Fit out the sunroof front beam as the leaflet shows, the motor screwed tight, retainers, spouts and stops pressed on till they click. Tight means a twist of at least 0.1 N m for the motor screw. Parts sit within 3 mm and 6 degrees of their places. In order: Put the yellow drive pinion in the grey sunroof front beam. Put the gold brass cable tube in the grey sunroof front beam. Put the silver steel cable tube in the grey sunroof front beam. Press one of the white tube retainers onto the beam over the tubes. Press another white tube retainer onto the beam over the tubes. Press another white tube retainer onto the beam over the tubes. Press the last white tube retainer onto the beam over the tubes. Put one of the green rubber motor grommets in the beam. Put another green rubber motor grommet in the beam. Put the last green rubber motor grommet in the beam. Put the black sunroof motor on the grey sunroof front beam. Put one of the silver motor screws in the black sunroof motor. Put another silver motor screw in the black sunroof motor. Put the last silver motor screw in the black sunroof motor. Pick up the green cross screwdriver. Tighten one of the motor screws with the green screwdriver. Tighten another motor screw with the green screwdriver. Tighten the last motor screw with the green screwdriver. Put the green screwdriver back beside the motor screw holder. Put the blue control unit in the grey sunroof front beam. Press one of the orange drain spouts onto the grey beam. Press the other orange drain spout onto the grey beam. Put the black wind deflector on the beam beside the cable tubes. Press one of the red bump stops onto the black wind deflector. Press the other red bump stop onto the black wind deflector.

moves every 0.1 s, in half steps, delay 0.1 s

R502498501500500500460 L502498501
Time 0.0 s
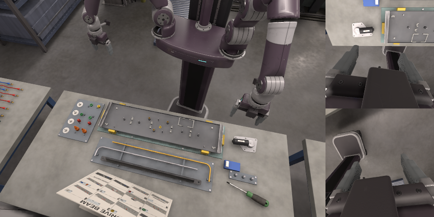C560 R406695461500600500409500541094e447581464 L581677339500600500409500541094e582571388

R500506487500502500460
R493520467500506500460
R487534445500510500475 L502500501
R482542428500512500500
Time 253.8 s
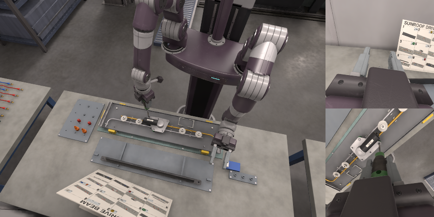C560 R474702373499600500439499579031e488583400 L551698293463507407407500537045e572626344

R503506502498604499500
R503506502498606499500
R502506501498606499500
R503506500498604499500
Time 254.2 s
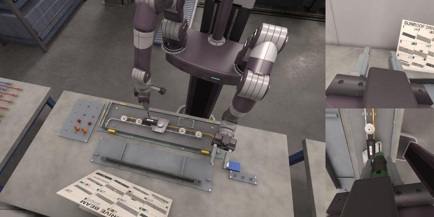C560 R474702373499600501513499599031e488583400 L552698293463507407407500537045e572626344

R503506500497606500500
R502506501497596500500
R502502501
R500498503497498500500
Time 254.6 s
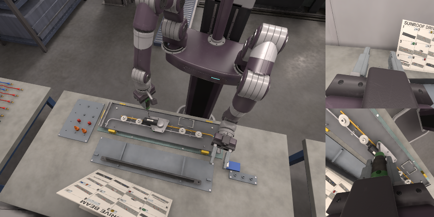C560 R474702373500600501575499566031e488583400 L552698293463507407407500537045e572626344

R500498503498448499500
R500496503500414500500
R500498503500402500500
R500498503500398500500
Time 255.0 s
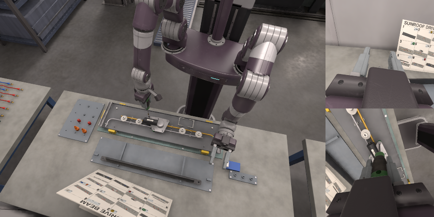C560 R474702373500600500538500592031e488582400 L551698293463507407407500537045e572626344

R500498503501398498500
R499498502501400498500
R500498500498398499500
R502498501498398499500
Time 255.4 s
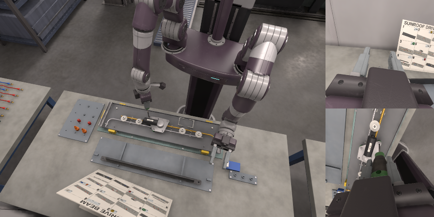C560 R474702373500600500462500593031e488583400 L551698293463507407407500537045e572626344

R500498503500398500500
R500498503500398500500
R502498501500400500500
R502500501500400500500
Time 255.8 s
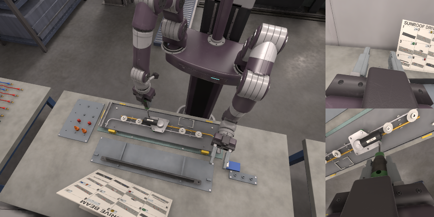C560 R474702373500600500408500538031e488582400 L551698293463507407407500537045e572626344

R502500501500400500500
R502498501500398500500
R502498501500398500500
R502498501500400500500
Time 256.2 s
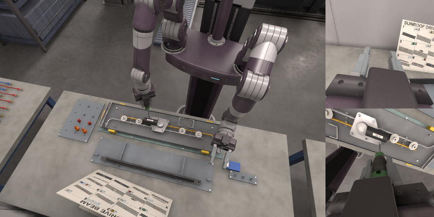C560 R474702372500600500408500462031e488583400 L551698293463507407407500537045e572626344

R502498501500400500500
R500498503500398500500
R500498503500398500500
R502498501498398499500
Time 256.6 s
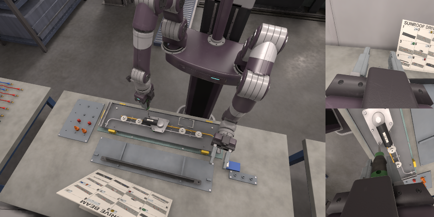C560 R474702372500600501461501408031e488583400 L551698293463507407407500537045e572626344

R502498501498398499500
R500498503500400500500
R502498504500398500500
R503498502500404500500
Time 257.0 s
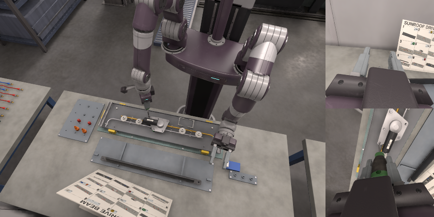C560 R474702373500600501538501408031e488583400 L551698293463507407407500537045e572626344

R502500501498444499500
R502504501498488499500
R500504503500542500500
R500502503500584500500
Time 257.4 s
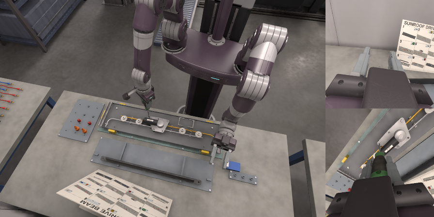C560 R474703373500600500563500422031e488583400 L551698293463507407407500537045e572626344

R499500502500600500500
R499500502500604500500
R502500501500604500500
R500500503500604500500
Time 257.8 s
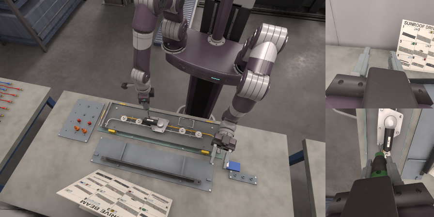C560 R474703372500600500491500400031e488583400 L551698293463507407407500537045e572626344

R500500503500604500500
R500500503500604500500
R500500503500602500500
R500500503500602500500
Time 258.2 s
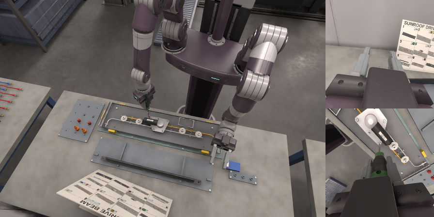C560 R474703373500600500422500437031e488583400 L551698293463507407407500537045e572626344

R500500503500604500500
R500500503500602500500
R500500503500602500500
R500500503500604500500
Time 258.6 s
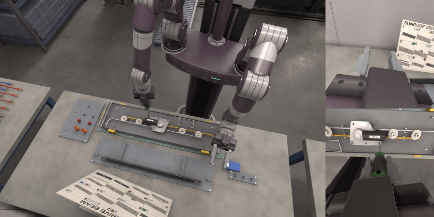C560 R474703373500600500401500511031e488583400 L552698293463507407407500537045e572626344

R500500503500604500500
R502500501500604500500
R502500501500604500500
R502500501500604500500
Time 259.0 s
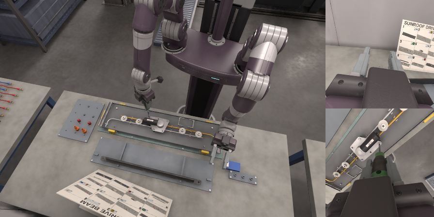C560 R474703373500600500439500579031e488583400 L552698293463507407407500537045e572626344

R502500501500604500500
R502500501500604500500
R502500501500602500500
R502500501500604500500
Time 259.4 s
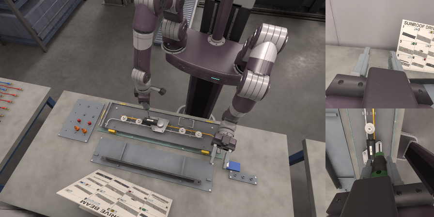C560 R474703373500600500514500599031e488583400 L551698293463507407407500537045e572626344

R502500501500604500500
R500500503499596502500
R500500503499558502500
R502500501500520500500
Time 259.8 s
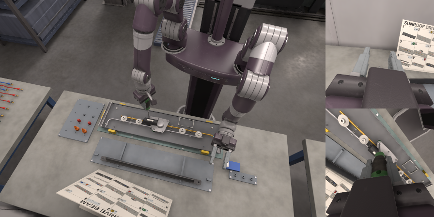C560 R474703373500600500577500564031e488583399 L551698293463507407407500537045e572626344

hold
hold
R500496503498488499500
R500494503498472499500
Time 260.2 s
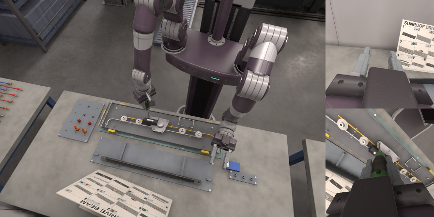C560 R474703373500600500579500562031e488583399 L551698293463507407407500537045e572626344

R500494503500442500500
R500496503500414500500
R500498503500402500500
R499498502500400500500
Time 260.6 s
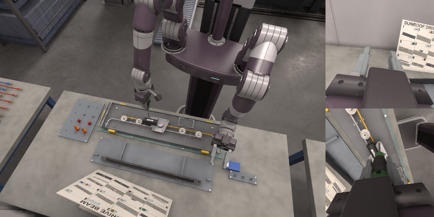C560 R474703373500600500538500592031e488583400 L551698293463507407407500537045e572626344

R499498502500398500500
R500498503500398500500
R500498503500398500500
R500498500501400498500
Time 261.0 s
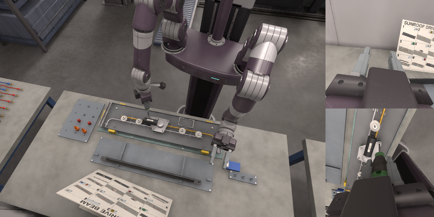C560 R474703373500600500462500592031e488583400 L551698293463507407407500537045e572626344

R500498500501398498500
R500498500500398500500
R500498503500400500500
R500498503500400500500
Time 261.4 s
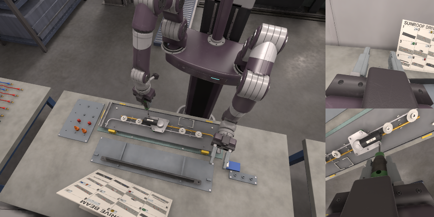C560 R474703372500600500408500538031e488583400 L551698293463507407407500537045e572626344

R502498501500400500500
R502498501500398500500
R502498501500398500500
R502498501500398500500
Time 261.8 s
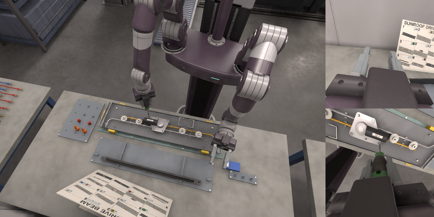C560 R474703372500600500407500462031e488583400 L551698293463507407407500537045e572626344

R502498501500398500500
R502498501500398500500
R503498502498398499500
R503498502500398497500
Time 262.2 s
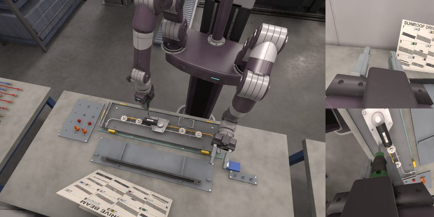C560 R474703372500600500462500408031e488583399 L551698293463507407407500537045e572626344

R500498503500400500500
R500498503500400500500
R503498502500398500500
R503498502500406500500
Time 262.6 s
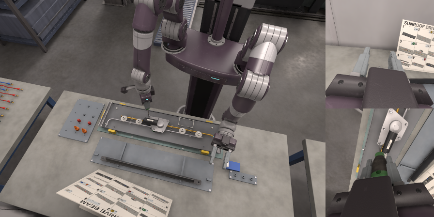C560 R474703372500600500538500408031e488583400 L551698293463507407407500537045e572626344

R500502503500442500500
R500506503498488499500
R500504503500542500500
R502502501500584500500
